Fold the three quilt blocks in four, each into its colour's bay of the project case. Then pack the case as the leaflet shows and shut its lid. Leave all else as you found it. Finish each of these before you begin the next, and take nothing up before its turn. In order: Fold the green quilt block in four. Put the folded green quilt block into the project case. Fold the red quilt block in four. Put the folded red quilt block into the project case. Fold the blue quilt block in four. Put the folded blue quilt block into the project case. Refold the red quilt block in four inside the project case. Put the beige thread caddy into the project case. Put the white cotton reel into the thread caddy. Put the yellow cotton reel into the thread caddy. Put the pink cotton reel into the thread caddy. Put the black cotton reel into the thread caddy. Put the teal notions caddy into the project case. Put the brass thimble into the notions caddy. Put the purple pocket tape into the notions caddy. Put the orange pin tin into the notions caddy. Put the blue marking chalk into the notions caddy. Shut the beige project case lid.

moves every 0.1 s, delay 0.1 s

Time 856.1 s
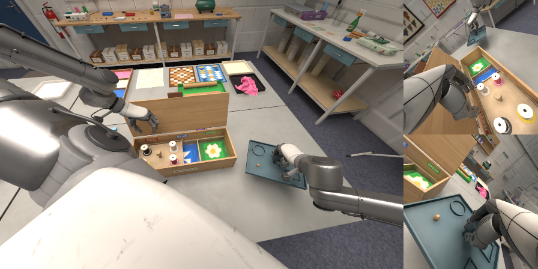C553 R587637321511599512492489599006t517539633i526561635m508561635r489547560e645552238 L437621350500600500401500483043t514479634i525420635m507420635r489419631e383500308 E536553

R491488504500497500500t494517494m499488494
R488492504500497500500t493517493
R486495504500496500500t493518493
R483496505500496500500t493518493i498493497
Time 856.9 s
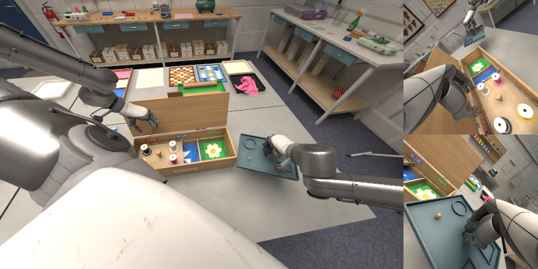C553 R574630326509599513481489598005t517539633i525561635m507561634r489547560e641547248 L437621350500600500401500483043t514479634i525420635m507420635r489419631e383499308 E536553

R473497506500496500500t494522491
R473497507500496500500t494522491
R472497507500496500500t494522491
R471497506501496500500t494521491e484501523
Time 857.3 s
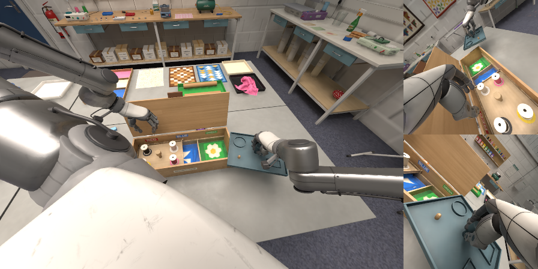C553 R562630329509599513476489596005t517540633i525561635m507561634r489547560e636548257 L437621350500600500401500483043t514479634i525420635m507420635r489419631e383499308 E536553

R472498506501497500500t493521491
R472498506500497500500t493520492
R473498505500496500500t493520492
R474498505t493520492
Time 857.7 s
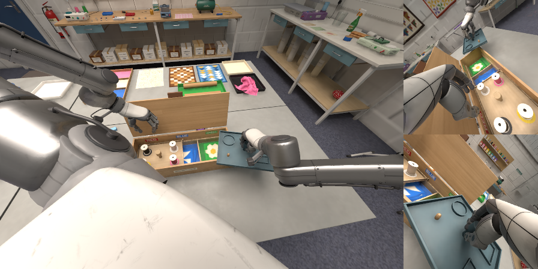C553 R550630333509599514471489595005t517540633i525561635m507561634r489547560e629549267 L437621350500600500401500483043t514479634i525420635m507420635r489419631e383499308 E536553

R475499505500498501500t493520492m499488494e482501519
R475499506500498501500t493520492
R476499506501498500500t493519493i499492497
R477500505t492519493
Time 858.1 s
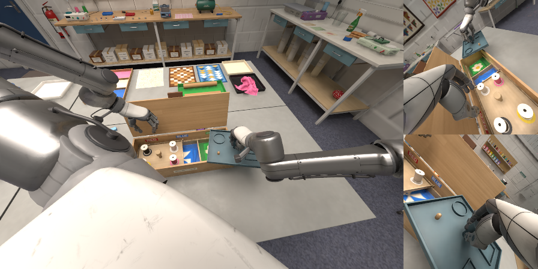C553 R539630336508599514468489594005t517540633i525561635m506560634r489547560e621550275 L437621350500600500401500483043t514479634i525420635m507420635r489419631e383499308 E536553

R477501505500499500500t492520492i498488495
R477501505t492517494i496484495m501499500e480502516
R476501505501499500500t492515495m501502502e479502516
R476501505501498500500t492513495i496488496m501504503
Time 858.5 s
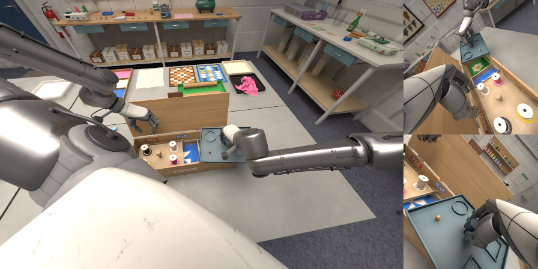C553 R529631339508599514466489594000t517543632i528564636m506551630r489547560e614552281 L437621350500600500401500483043t514479634i525420635m507420635r489419631e383499308 E536553

R476502505t493510496i496488496m501505503
R476502505t494507497i497490496m501508504
R476503505500499501500t495504499i497490497m501509505
R476504505500498501500t495503499i497491497
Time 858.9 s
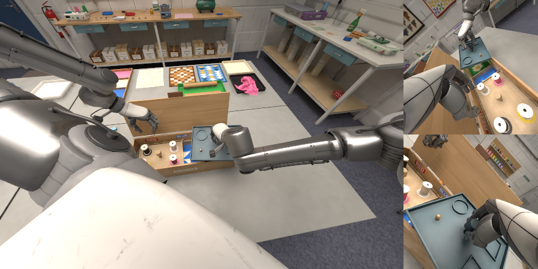C553 R519632341508599515465489593000t517543633i527565637m506552631r489547560e605554287 L437621349500600500401500483043t514479634i525420635m507420635r489419631e384499308 E536553

R478503504t495504499i497490497e480505510
R483502504501499500500t496503499e482501509
R488500502t496503499
R494499500t496502499i497491497
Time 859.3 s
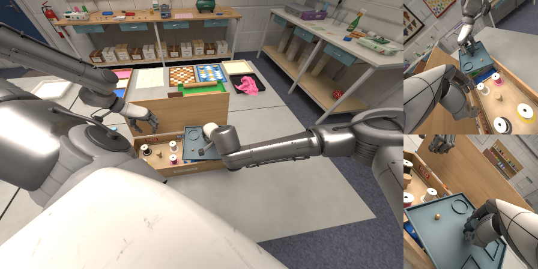C553 R509634344507599514463489592003t517542633i527566637m506555633r489547560e597556291 L437621349500600500401500483043t514479634i525420635m507420635r489419631e384499308 E536553

Rt496502499
Rt496502499r500500501
Rt496504498i498490497m501506502
Rt497507498i498489497
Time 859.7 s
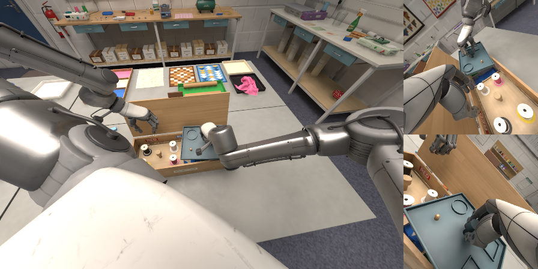C553 R508634345507599515463489592004t517540633i526566636m506555633r489547561e596557292 L437621349500600500401500483043t514479634i525420635m507420635r489419631e384499308 E536553

R500499499500498501500t497508497i497487495m500504502r500500499
R501499500499497501500t497511496i497485494m500502501
R501499501499497501500t497510496i497488495
R501499501499496502500t497511496i497486495
